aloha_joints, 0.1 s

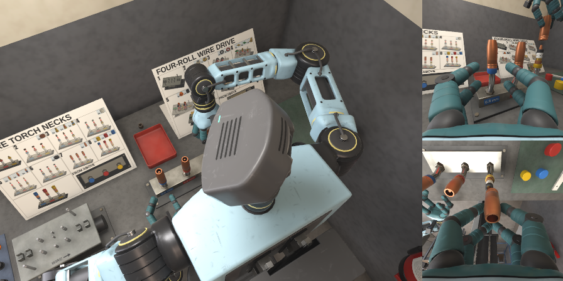R joints 88 31 -84 112 -75 98 -8, 340 -61 255, -26 -1 -97, 1 -100 1, 21, tips 19 -19 130, 19 18 131, -19 5 130, -19 -6 130. L joints 29 55 -121 111 -101 -92 -140, 290 152 120, 90 -38 22, -39 -92 0, 42, tips 19 29 131, 19 -30 132, -19 -29 131, -19 29 131. Torso joints 782. Base. Camera -88 165 1079, 45 -23 -86, -49 -87 -2
[0.507, 0.960, -2.106, 1.937, -1.766, -1.599, -2.452, 0.38, 0.019, 0.029, 0.131, 0.019, -0.030, 0.132, -0.019, -0.029, 0.131, -0.019, 0.029, 0.131, 1.530, 0.549, -1.461, 1.960, -1.308, 1.712, -0.136, 0.18, 0.019, -0.019, 0.130, 0.019, 0.018, 0.131, -0.019, 0.005, 0.130, -0.019, -0.006, 0.130, 0.782, 0.000, 0.000, 0.000]

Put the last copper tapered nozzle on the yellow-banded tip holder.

[0.508, 0.961, -2.106, 1.937, -1.766, -1.598, -2.452, 0.38, 0.019, 0.029, 0.131, 0.019, -0.029, 0.131, -0.019, -0.028, 0.131, -0.019, 0.029, 0.131, 1.510, 0.533, -1.476, 1.960, -1.332, 1.686, -0.125, 0.05, 0.019, -0.007, 0.126, 0.019, -0.001, 0.123, -0.019, -0.012, 0.121, -0.019, 0.010, 0.121, 0.782, 0.000, 0.000, 0.000]
